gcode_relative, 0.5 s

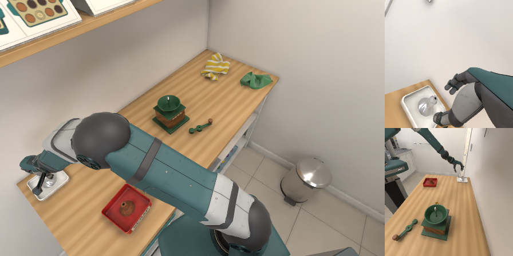R 512 562 133, 17 20 -96, 62 74 26, 53, tips 15 13 124, 24 81 126, 6 81 125. Camera 10 145 803, 58 -23 -78, -37 -93 0

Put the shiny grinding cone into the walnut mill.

G91 G1 X31.5 Y40.0 Z-34.5 A-10.0 B8.4 C-0.6 S53.2
